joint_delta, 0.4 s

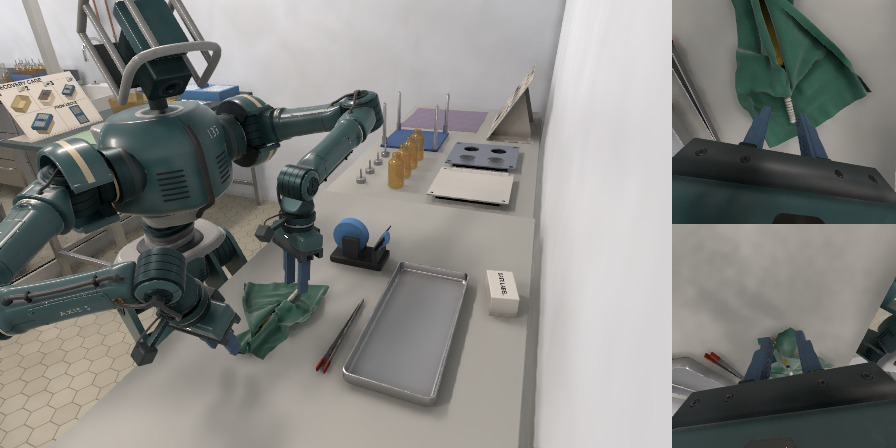R joints 73 57 -70 105 102 -86 -58, 426 -200 929, -10 38 -92, -96 -26 0, 32. L joints 102 21 -103 104 -79 70 -22, 403 -1 925, -1 -15 -99, -97 23 -3, 37. Torso joints 353. Base. Camera 933 -485 1440, -57 67 -48, 77 63 -5

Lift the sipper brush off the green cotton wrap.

R515477484534457486559500 L505514494526482474649491
